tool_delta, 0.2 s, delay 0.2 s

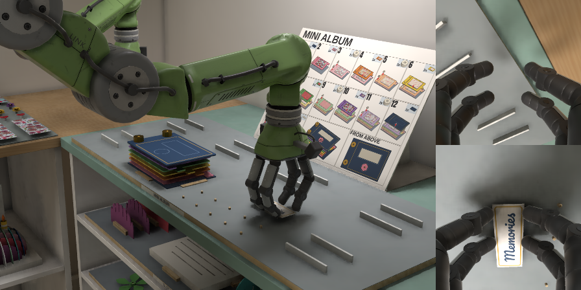R 111 442 987, 0 100 0, -82 0 -58, 28, tips 19 -22 146, 18 22 146, -18 22 146, -18 -22 146. L -223 390 1509, 0 100 0, -2 0 100, 31, tips 18 23 147, 18 -23 146, -18 -23 146, -18 23 146. Base. Camera 1277, 0 32 95, 100 -1 0

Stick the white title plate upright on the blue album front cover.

R500500500500500500497t500502500i500497500m500498500r500502500 L500500500500500500501i500499499m500500500r500500500 B500500500
